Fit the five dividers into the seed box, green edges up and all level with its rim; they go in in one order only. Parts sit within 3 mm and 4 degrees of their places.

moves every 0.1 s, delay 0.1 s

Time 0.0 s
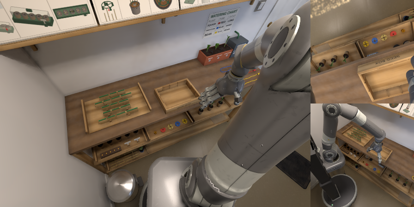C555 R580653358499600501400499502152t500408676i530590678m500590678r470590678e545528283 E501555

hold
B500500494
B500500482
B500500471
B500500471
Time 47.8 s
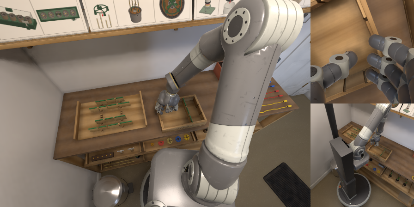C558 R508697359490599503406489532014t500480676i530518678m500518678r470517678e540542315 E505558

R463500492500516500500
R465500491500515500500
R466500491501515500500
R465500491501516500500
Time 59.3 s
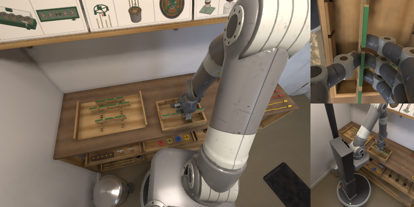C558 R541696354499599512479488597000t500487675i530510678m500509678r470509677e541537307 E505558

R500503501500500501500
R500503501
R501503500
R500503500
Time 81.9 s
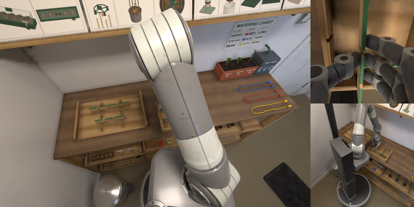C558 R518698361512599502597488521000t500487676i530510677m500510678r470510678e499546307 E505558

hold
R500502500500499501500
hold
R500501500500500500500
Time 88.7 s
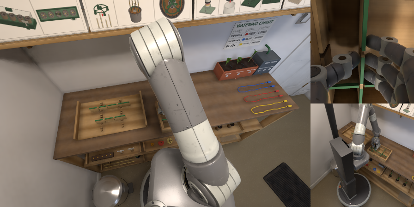C558 R518711361512599502597487520007t500484676i530514677m500514678r470514678e497554316 E505558

hold
hold
hold
R501496500
R501491500
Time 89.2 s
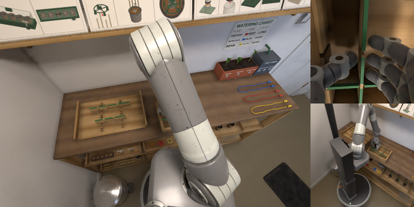C558 R518711361512599502597487520014t500480676i530517678m500517678r470517678e497554316 E505558

R501487500
R500486500
R499488501
R500491500
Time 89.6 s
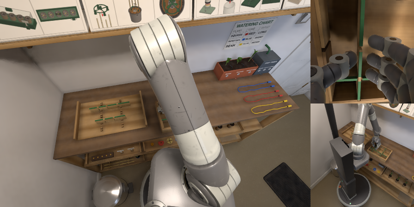C558 R518705362512599502597488520014t500480676i530517678m500517678r470517678e498550312 E505558

R500495500
R500498500
hold
hold
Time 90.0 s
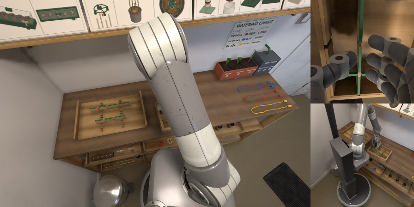C558 R518703361512599502597488520014t500480676i530517678m500517678r470517678e498550311 E505558

R496497500500498500500
R491492501500497500500
R486487502500495500500
R481485502500493500500
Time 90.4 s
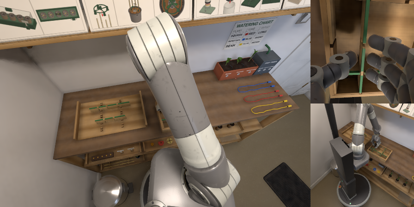C558 R514700362512599503596488525014t500480676i530517678m500517678r470517678e497548308 E505558

R475487503500491500500
R469491504500488500500
R466497504500485500500
R465499505500484500500
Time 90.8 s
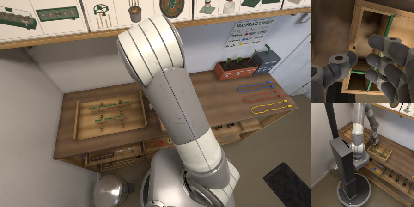C558 R501696364511599505590488542014t500480676i530517678m500517678r470517678e494547303 E505558

R466500505500484500500
R467501504500484500500
R470501504500484500500
R471501504500484500500
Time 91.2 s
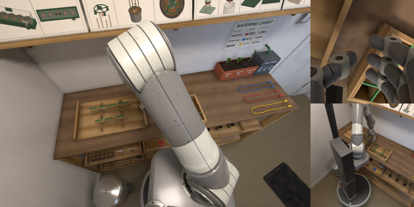C558 R487696366511599507577487563014t500480676i530517678m500517678r470517678e490549302 E505558

R472500504500484500500
R472500503500484501500
R472500503500484501500
R472500504500484500500
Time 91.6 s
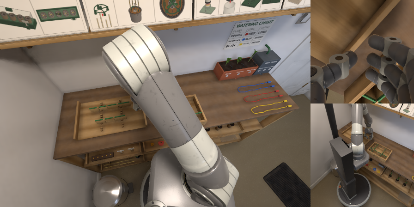C558 R474696368508599510559487580014t500480676i530517678m500517678r470517678e487551302 E505558

R472501504500484500500
R472501504500484500500
R472500504500484501500
R472499504500484501500
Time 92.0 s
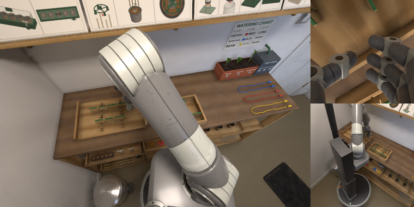C558 R461697369506599511537487592014t500480676i530517678m500517678r470517678e485553303 E505558

R470499504500484500500
R468500504500484500500
R467499505500484501500
R466499505500484501500
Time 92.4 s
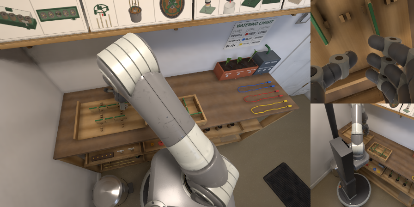C558 R447696372503599512512488598014t500480676i530517678m500517678r470517678e482557305 E505558

R463499505500484500500
R460500506501484500500
R460504505501486501500
R463507504500489501500
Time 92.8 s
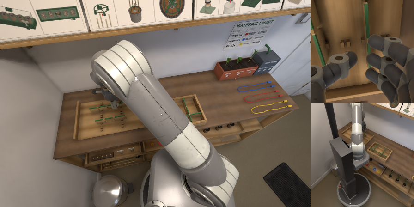C558 R430697374500599513489487599014t500480676i530517678m500517678r470517678e477563308 E505558

R471511503500493501500
R479514502500495501500
R486512500
R491508500501498500500
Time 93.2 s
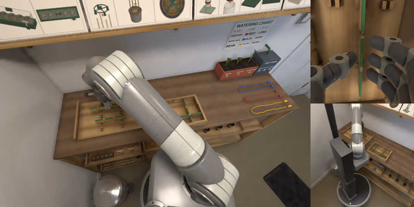C558 R419702375499599512480488597014t500480676i530517678m500517678r470517678e473571310 E505558

R496504500
R499501500
R501499500500500501500
hold
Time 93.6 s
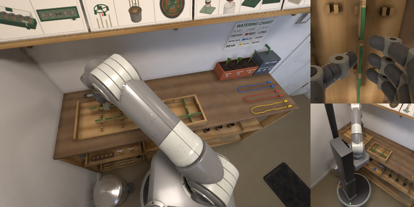C558 R418703375498599513479487597014t500480676i530517678m500517678r470517678e472572310 E505558

R500500500
hold
hold
R500502501
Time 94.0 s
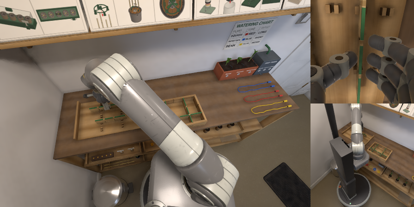C558 R418704375498599513479487597014t500480676i530517678m500517678r470517678e472572310 E505558

R500504501
R499505501
R499506501
R500506500
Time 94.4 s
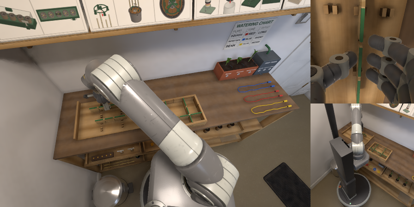C558 R418706375498599513479487597014t500480676i530517678m500517678r470517678e471574311 E505558

R501506499
R500506499499500500500
R500506500
R500505501
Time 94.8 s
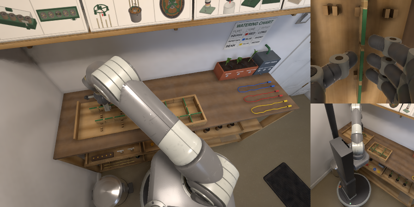C558 R418709375498599512479488597014t500480676i530517678m500517678r470517678e471576312 E505558

R500506501
R500506500
R501505500
R501505500
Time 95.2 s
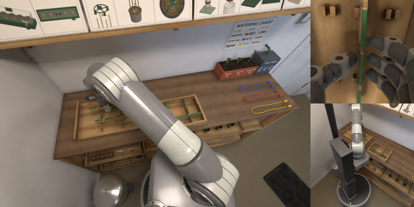C558 R418711375498599512479488597014t500480676i530517678m500517678r470517678e470578313 E505558

hold
R500501500
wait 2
R501500500t500505500i500496500m500495500r500495500
hold
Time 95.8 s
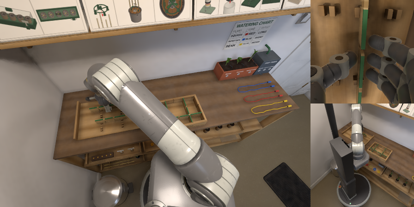C558 R418712376498599512479488597012t500481676i530517678m500516678r470517678e470578313 E505558

Rt500505500i500496500m500495500r500495500
Rt500505500i500496501m500495500r500494500
Rt500505500i500496501m500495500r500495500
Rt500501500i500495500m500498500r500495500
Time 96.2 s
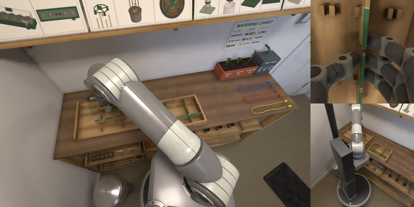C558 R418712376498599512479488597002t500486677i530511679m500511679r470511679e470578313 E505558

Rt500502499i500499499r500498499
Rt500510495i500496497m500495497r500495497
Rt500518491i500493496m500491496r500491496
Rt500522489i500490496m500489495r500489495
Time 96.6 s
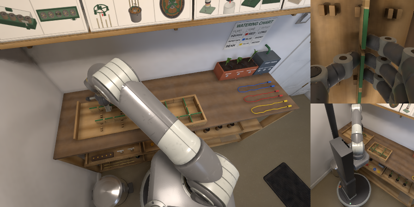C558 R418712375498599512479488597000t500486676i530510678m500510678r470509678e470578313 E505558

hold
hold
Ri500490496
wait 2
R500497500
R500494500
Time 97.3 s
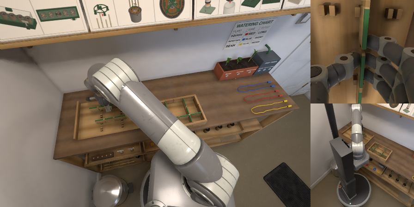C558 R418712375498599512479488597000t500487675i530510678m500510678r470509678e470578313 E505558

R500491499
R500489499
R500490500
R501492500
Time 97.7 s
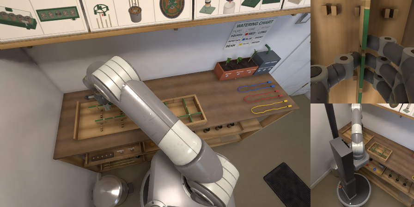C558 R418708375498599512479488597000t500487675i530510678m500510678r470509678e471575312 E505558

hold
hold
hold
R500495500
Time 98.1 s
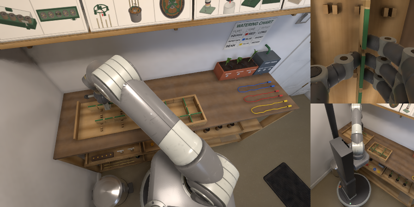C558 R418707375498599512479488597000t500487675i530510678m500510678r470509678e471575312 E505558

R501491500
R501487500
R501484499
R503480499
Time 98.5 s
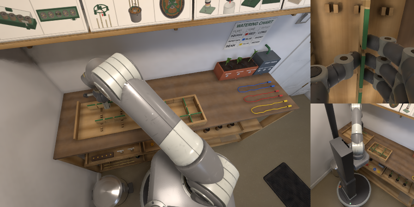C558 R418701375498599512479488597000t500487675i530510678m500510678r470509678e473571310 E505558

R507479500
R518483500
R529488499
R536492498
